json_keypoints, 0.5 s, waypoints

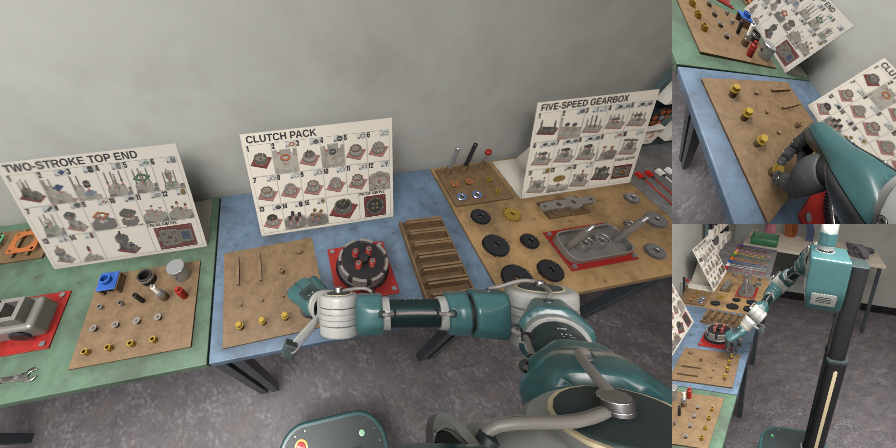R 389 8 842, 6 -2 -100, 85 52 4, 2, tips 15 35 125, 16 57 126, 6 45 63, -10 43 56, -22 42 51. Base. Head -11 53. Camera 125 -17 1528, 59 -11 -80, -19 -98 0
{"arm": {"points": [382.0, 10.6, 961.7, 379.8, 2.8, 841.5, 398.1, 14.1, 842.4], "thumb": [15.1, 34.6, 124.6], "index": [16.2, 57.4, 125.7], "middle": [6.4, 44.8, 62.7], "ring": [-9.9, 42.6, 56.0], "little": [-22.2, 42.3, 50.7]}, "base": [0.0, 0.0, 0.000], "head": [-0.192, 0.924]}

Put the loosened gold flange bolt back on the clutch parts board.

{"arm": {"points": [382.1, 10.9, 962.4, 376.6, 1.1, 842.0, 401.4, 16.4, 843.2], "thumb": [14.7, 28.1, 124.8], "index": [15.1, 64.4, 125.9], "middle": [6.3, 44.9, 63.1], "ring": [-10.0, 42.4, 56.2], "little": [-21.8, 41.8, 51.1]}, "base": [0.0, 0.1, 0.001]}
